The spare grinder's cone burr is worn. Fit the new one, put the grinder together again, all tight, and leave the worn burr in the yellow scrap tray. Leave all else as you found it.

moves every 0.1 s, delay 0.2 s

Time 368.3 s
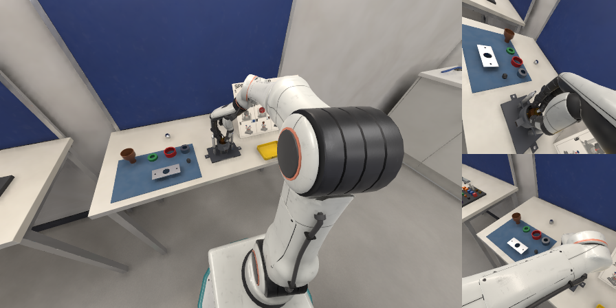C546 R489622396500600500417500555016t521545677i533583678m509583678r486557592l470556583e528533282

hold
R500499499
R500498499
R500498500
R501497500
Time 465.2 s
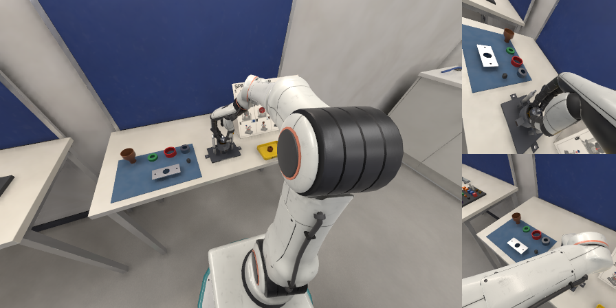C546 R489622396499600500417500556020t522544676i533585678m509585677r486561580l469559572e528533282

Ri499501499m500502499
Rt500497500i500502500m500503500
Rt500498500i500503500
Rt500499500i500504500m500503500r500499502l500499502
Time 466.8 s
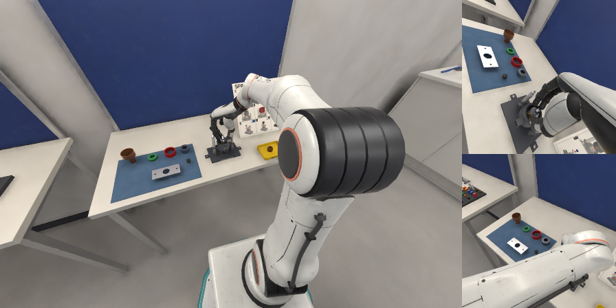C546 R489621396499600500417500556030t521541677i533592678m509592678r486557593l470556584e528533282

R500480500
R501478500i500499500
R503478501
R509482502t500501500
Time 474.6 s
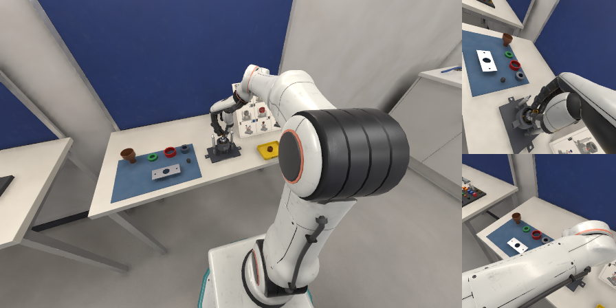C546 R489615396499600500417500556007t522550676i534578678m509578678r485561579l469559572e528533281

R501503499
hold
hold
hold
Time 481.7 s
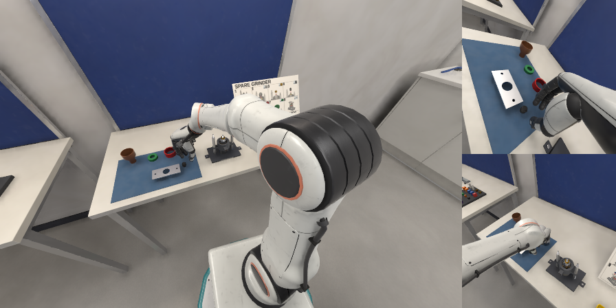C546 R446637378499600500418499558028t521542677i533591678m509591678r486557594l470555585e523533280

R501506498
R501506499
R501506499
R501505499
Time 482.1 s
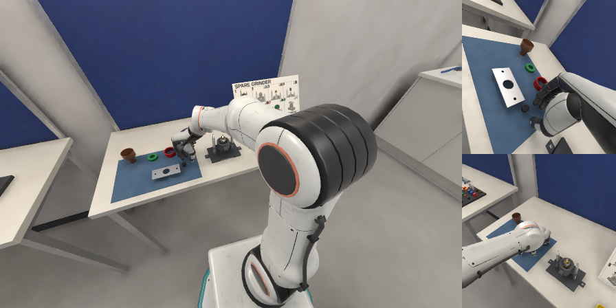C546 R446640378499600500418499558028t521542677i533591678m509591678r486557594l470555585e522533281

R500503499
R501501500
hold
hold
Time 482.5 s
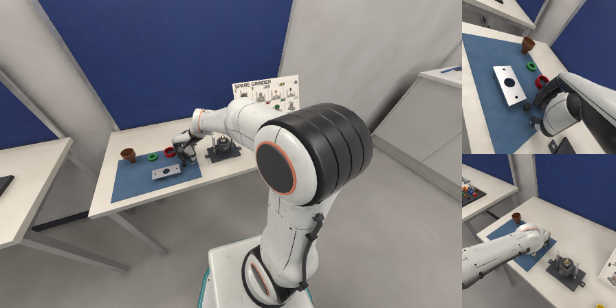C546 R446642378499600500418499558028t521542677i533591678m509591678r486557594l470555585e522533282

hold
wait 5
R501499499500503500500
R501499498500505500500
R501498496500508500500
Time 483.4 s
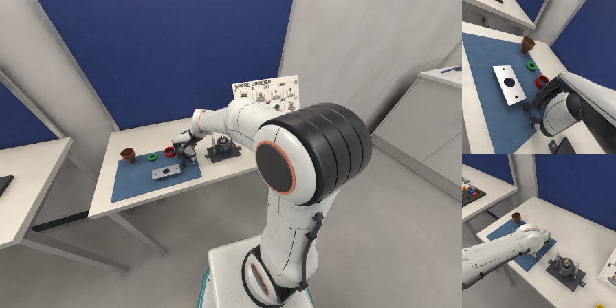C546 R446642378499600500418499558028t521542677i533591678m509591678r486557594l470555585e522533282

R502498495500511500500
R501498495501514500500
R501498494501515500500
R500498494500515499500
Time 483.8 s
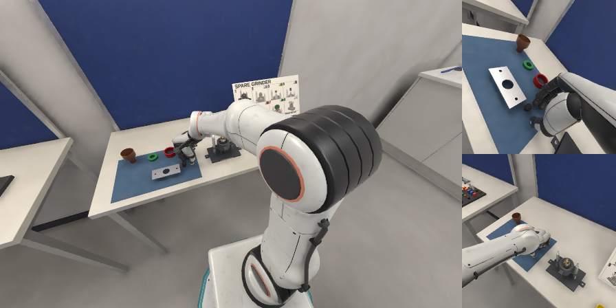C546 R446642377499600499426500567028t521542677i533591678m509591678r486557594l470555585e523533279

R499499494500515499500
R498500494500516500500
R497499495501516500500
R496498496501516499500
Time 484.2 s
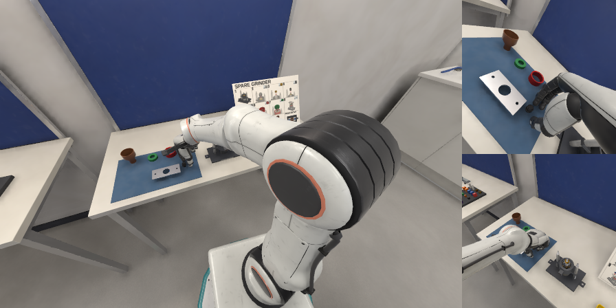C546 R446642375499600500444500583028t521542677i533591678m509591678r486557594l470555585e524532276

R495499496500515499500
R495500497500514499500
R496501497500513499500
R497501497500511500500
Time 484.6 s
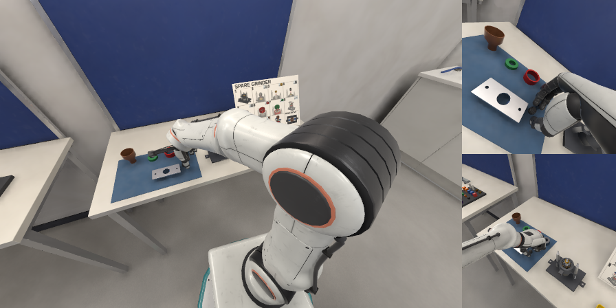C546 R444642373499600500465499594028t521542677i533591678m509591678r486557594l470555585e523532275

R498501498500508500500
R498500498500505500500
R499499499500503500500
hold
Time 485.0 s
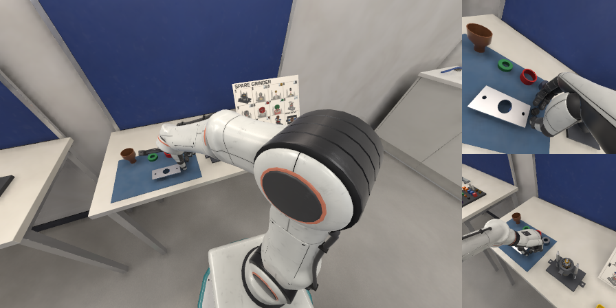C546 R442642372499600500481499598028t521542677i533591678m509591678r486557594l470555585e521533276

hold
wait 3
R502500500
hold
hold
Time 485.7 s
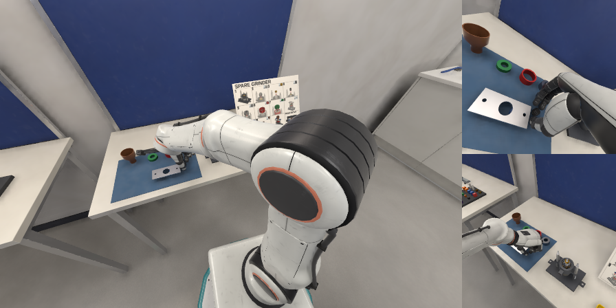C546 R441642372499600500483500599028t521542677i533591678m509591678r486557594l470555585e521533276

hold
Rt500505500i500496500m500496500
hold
Rt500505500i500496500m500495500
Rt500505500i500495500m500495500
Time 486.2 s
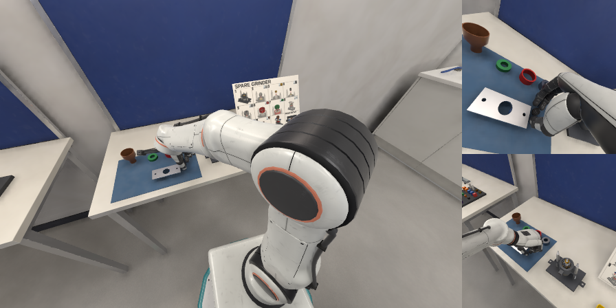C546 R442643372499600500483500599023t521544677i533589678m509589678r486557594l470555585e521533276

Rt500505500m500495500
Rt500505500i500495500m500495500
Rt500500499i500500499m500495500
Rt501504498i500498499m500499499
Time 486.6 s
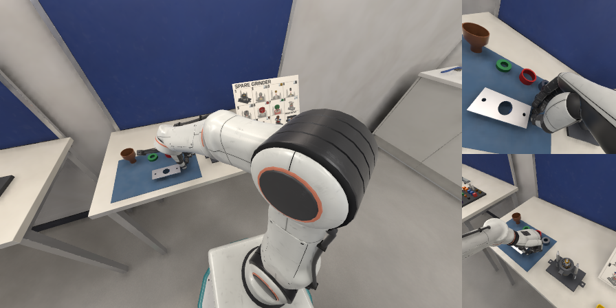C546 R442642372499600500483500599013t521549677i534585678m509583678r486557594l470555585e521533276

Rt501512496i499495498m500497497r500500497l500501497
Rt501517495i499493498m500496497r500500496l501500496
Rt501514496m500494498r500500496l501501496
Ri499492498r500500496l501501496
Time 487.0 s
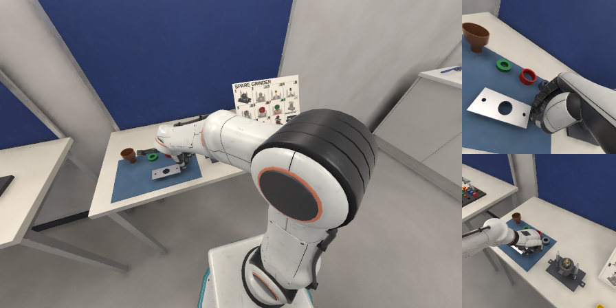C546 R442642372499600500483500599010t521551676i534584678m509582677r486557592l470556583e521533276

Rm499493497r500500496
Rt501514496i498492498r500501496l500501497
Rr500501496l500501497
R501497499r500501496l500501497
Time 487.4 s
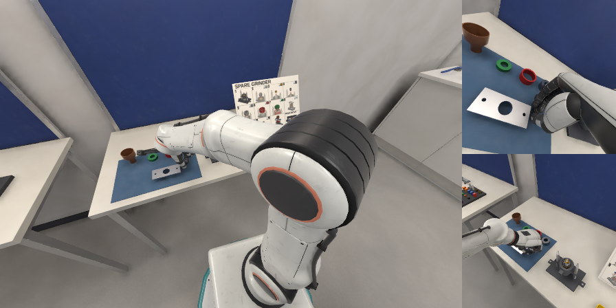C546 R442643372499600500483500599009t521551676i534583678m509581677r486557587l470557578e521533276

R501492499t502515495r500501496l500501497
R501486499i498491497r499501497l500501497
R501480500t502516495m500493497r499501497
R501476501500499500500r499502498
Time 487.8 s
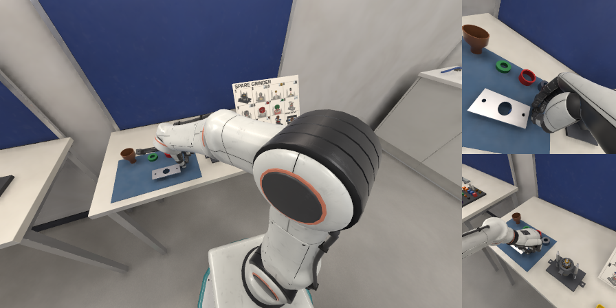C546 R442640372499600500483499599009t521552676i534584678m508581677r486558582l470559574e521533276

R502472502500496500500
R504471502500494500500
R506469502500492500500t502517495i498490497r500502499
R507469503500490500500t502518494i498489496m500492496
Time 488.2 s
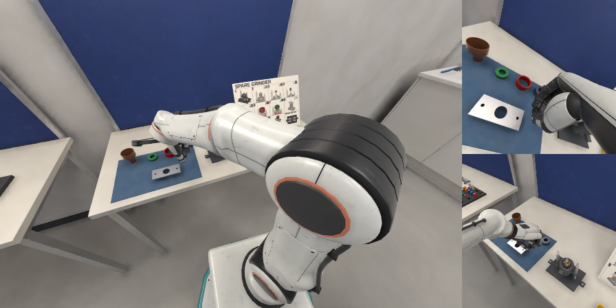C546 R442630373499600501479499598009t521552676i534584678m509581677r486560580l469559573e524532273

R507469504500490500500
R507470504499490500500
R509471505499489500500
R513473506500489500500
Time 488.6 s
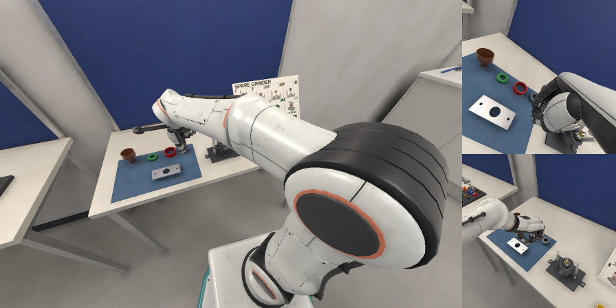C546 R444617374499600501466499594009t521552676i534583678m509581677r486561579l469559572e528532269

R518479509500488500500
R523485511500487500500
R526489513500487500500
R527491513500487500500
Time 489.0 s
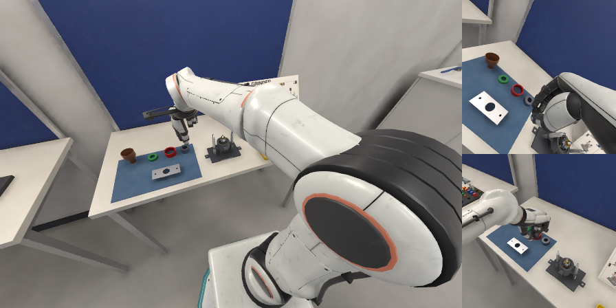C546 R450607377500600500450500586009t521552676i534583678m509581677r486561579l469559572e530532267

R527492513500487500500
R527493514500487500500
R526494514500487500500
R525494514500488500500
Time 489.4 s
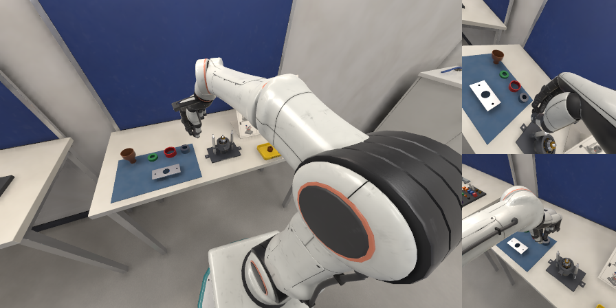C546 R462603383499600501433499575009t521552676i534583678m509581677r486561579l469559572e530532267

R526493514499488500500
R527493513499487500500
R527495513500487500500
R527498513500486499500
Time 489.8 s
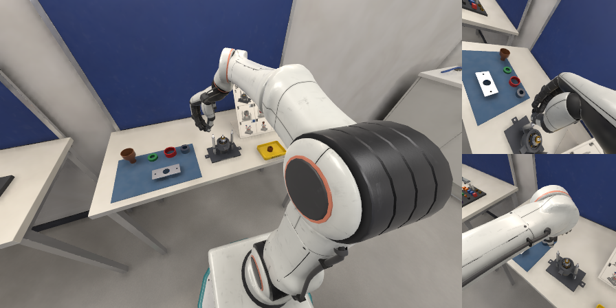C546 R473600389499600500420499561009t521552676i534583678m509581677r486561579l469559572e528532272

R527502512500486499500
R525508511499487499500
R521515509499489500500
R514521506499492500500
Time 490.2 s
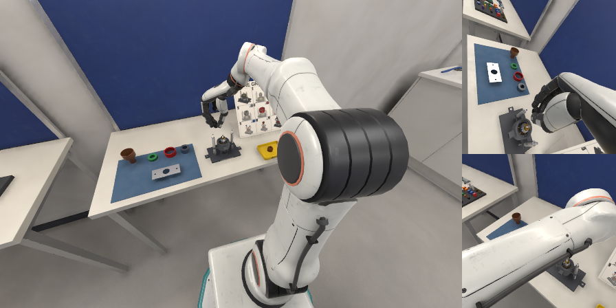C546 R484600394499600501410499543009t521552676i534583678m509581677r486561579l469559572e528533281

R507522502
R502520500500499499500
R500514499
R500509498
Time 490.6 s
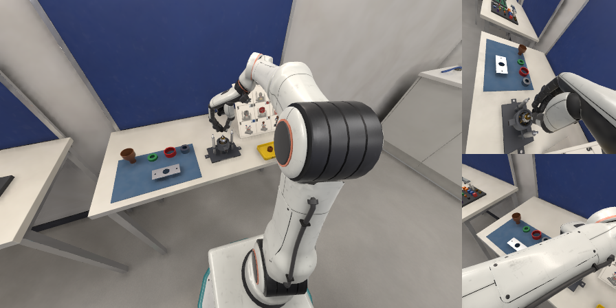C546 R489609397499600499406499534009t521552676i534583678m509581677r486561579l469559572e528534288

hold
hold
hold
hold
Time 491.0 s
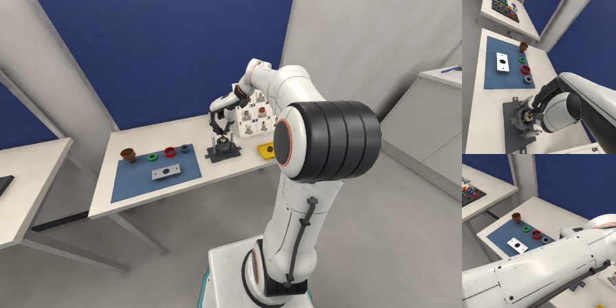C546 R489612396499600500406499533009t521552676i534583678m509581677r486561579l469559572e528534288

R501500499
R502501499
R503502499
R503501499
R502500499
hold
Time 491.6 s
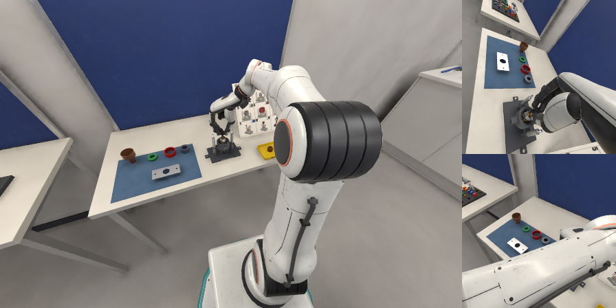C546 R489613396499600500406499533009t521552676i534583678m509581677r486561579l469559572e528534288

hold
R501500499
hold
R501501499
R501501499
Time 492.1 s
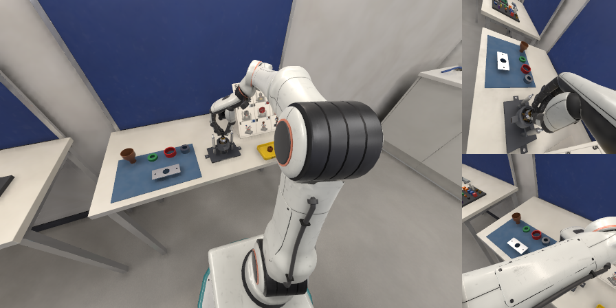C546 R490613396499600500406499534009t521552676i534583678m509581677r486561579l469559572e528534288

R501501499
R501502499
R501503499
hold
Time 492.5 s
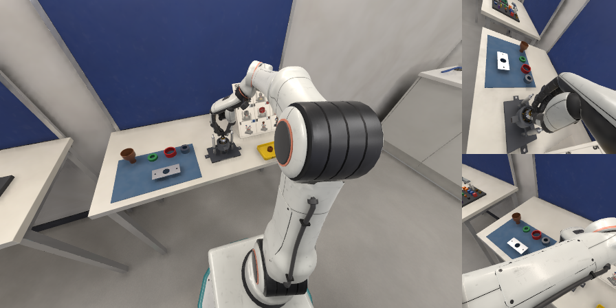C546 R490614396499600500406499534009t521552676i534583678m509581677r486561579l469559572e528534288

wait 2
R501500499
R501501499
R501502499
R501502499
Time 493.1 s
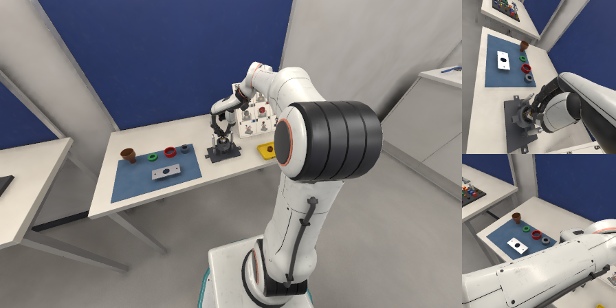C546 R490615396499600500406499534009t521552676i534583678m509581677r486561579l469559572e529534288

R501502499t501517494i498489496m499493497
hold
hold
R501501499500506500500t502521493i498487496m500491497
R501500498500512500500i497487495m500491496
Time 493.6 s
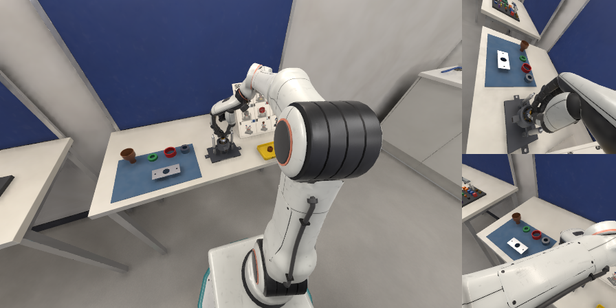C546 R490616396499600500406499534009t521552676i534583678m508581677r486561579l469559572e529534288

R501500498500519500500t502522492
R500501498500523499500i497487495
R500500498500524499500
R500500498501524500500
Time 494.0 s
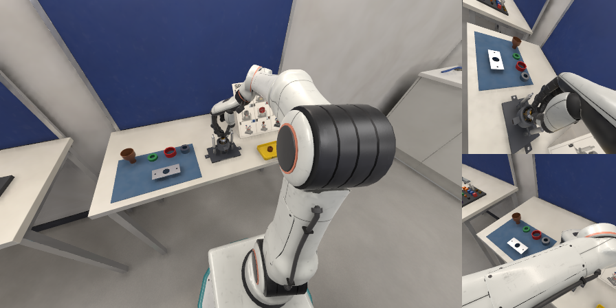C546 R490616396499600500413499549008t520552676i534583678m509581677r486561579l469559572e529533283

R500500498501522500500
R500500498500520499500
R500500499500519499500
R500500499501518500500
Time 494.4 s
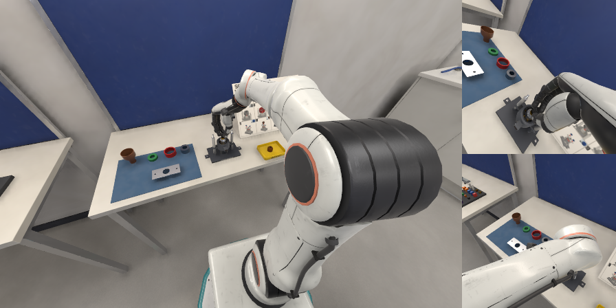C546 R490616396499600500435499576008t520552676i534583677m509581677r486561579l469559572e529532274

R500500499501517500500t504522492
R500500499500516499500
R500500499500516499500
R500500499500516499500
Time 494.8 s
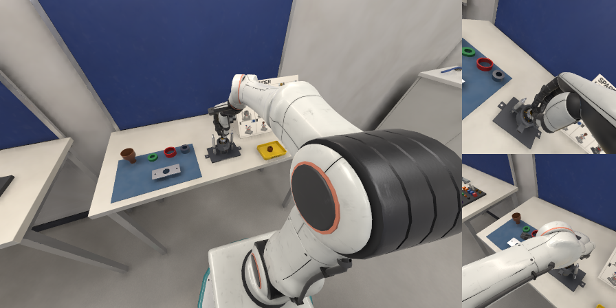C546 R489616396499600501458499591008t520552676i534583677m509581677r486561579l469559572e529532269

R500500500500516499500
R500500500500516500500
R500500500500517500500
R500500500500518500500
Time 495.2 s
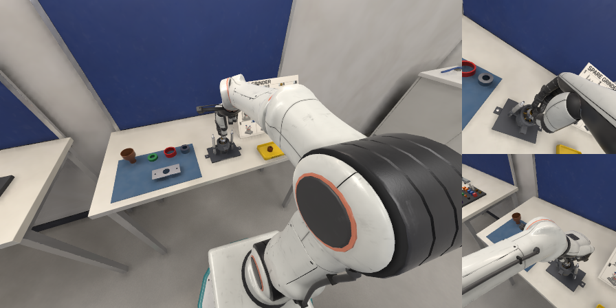C546 R489616396499600501481499598008t520552676i534583677m509580677r486561579l469559572e530532267

R500500500499520499500t505522493
R500500501499522499500
R500500501500525499500
R500500500500526500500
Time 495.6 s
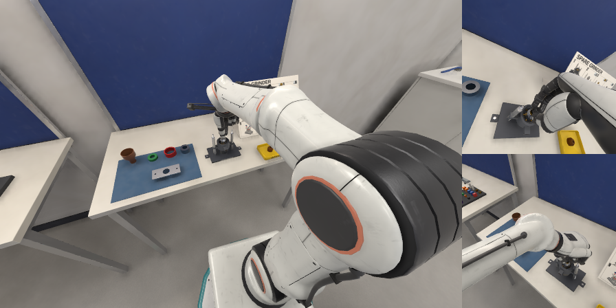C546 R489616396499600501509499600008t520552676i534583677m509580677r486561579l469559572e529532268

R500500501500522500500
R501500501499515499500
R501500501499508499500
hold
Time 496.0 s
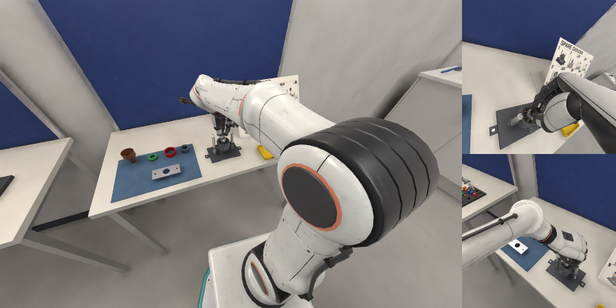C546 R489616396499600502543499590008t520552676i534582677m509580676r486561579l469559572e527532273

Rt505523492m500493498
hold
Rt504518494i498491497m500495498
Rt501506498i499497499m500498499
Rt500499500i500501500m500501499
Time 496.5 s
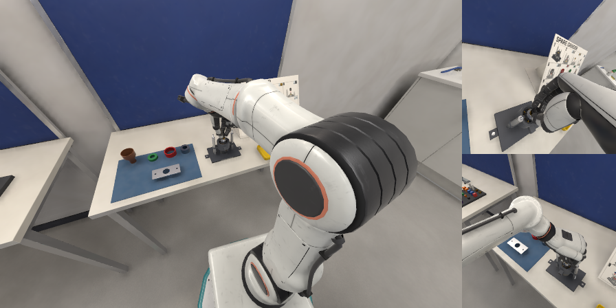C546 R489616396500600501550499587008t520551676i534582677m509579677r486561579l469559572e526532275

Rt500499500i500501500
Rt500499500i500502500m500502500
Rt500499500i500503500m500503500
Rt500495499i500506500m500507500r500499502l500499502
Rt501495500m500507501l501497504
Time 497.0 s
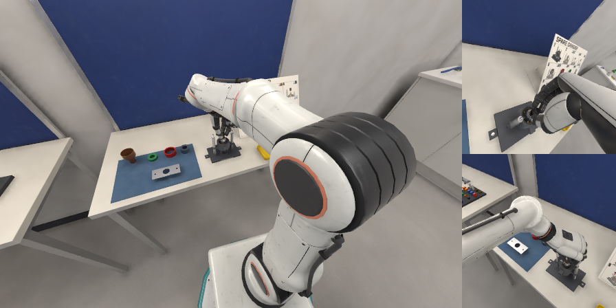C546 R489616396500600501550499587013t520548677i534584677m509581676r486561579l469559572e526532275

Ri500502501r500497508l501497507
Rt501499500r500498505l501499505
R500499499500499500500r500496506l500499503
R500497500500494500500r500498505l500500502
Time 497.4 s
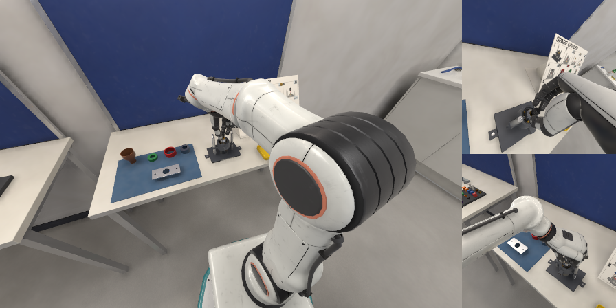C546 R489616396500600501550499587024t521543677i534589678m509588677r486559583l469556577e526532275

R500496500500488500500l500500502
R501496500500481500500r500500503l501500502
R501498500500475501500r500501502l501500502
R501499499500475501500r500501502l501500503
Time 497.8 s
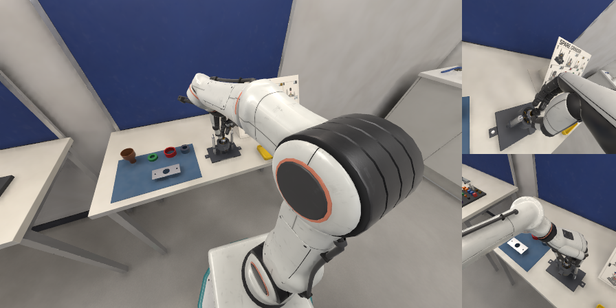C546 R489615396500600500541499591024t521543676i534588678m509588677r486556591l469556581e527532274

R502499499501476501500r500501502
R502499499501479501500
R502498500501481501500
R501499500500482501500
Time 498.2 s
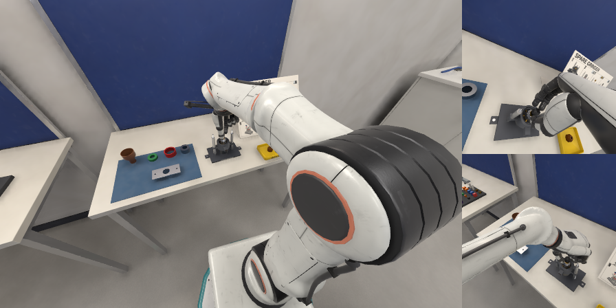C546 R489615396501600500506500600024t521543676i534588678m509588677r486557593l470556584e529532269

R501499500500483501500
R501499499500484501500
R501499499500484501500
R501500500500484501500
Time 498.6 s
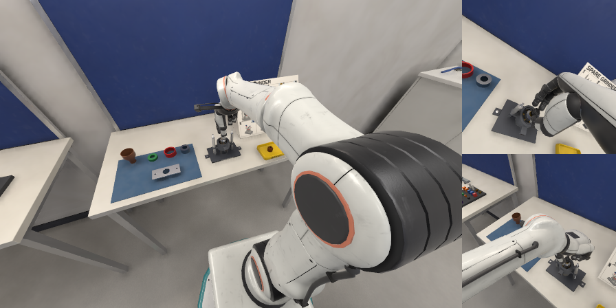C546 R489615396500600500478500598024t521543676i534588678m509588677r486557594l470556584e530532268

R501500500500484501500
R501499500500484501500
R500499500500483501500
R500500499500481501500
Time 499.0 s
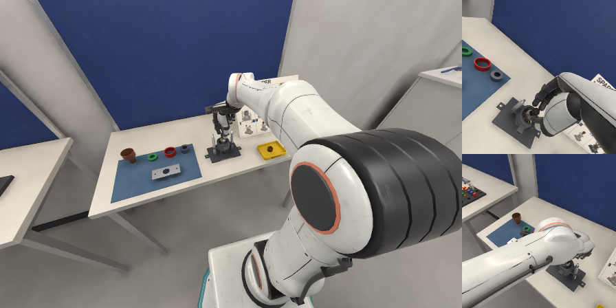C546 R489615396500600500458500591024t521543676i534588678m509588677r486557594l470556584e529532270

R501500499500480501500
R501499500500478501500
R501500500499477500500
R501500500499476500500
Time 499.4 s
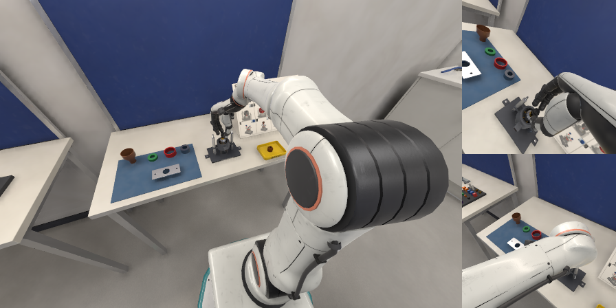C546 R489615396500600501434499576024t521543676i534588678m509588677r486557594l470556584e529532274

R501500500499475501500
R501499499499479501500
R501499499499485500500
R501500499499492500500
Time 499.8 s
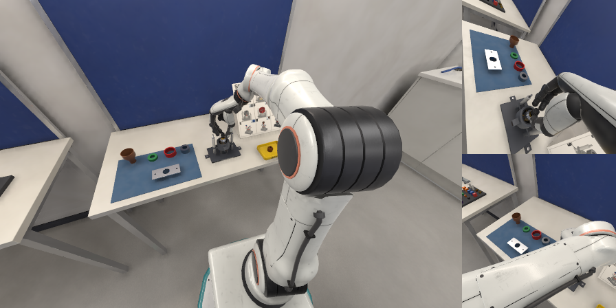C546 R489615396500600501412499548024t521543676i534588678m509588677r486557594l470556584e528534284

hold
R501499499499500500500
hold
hold
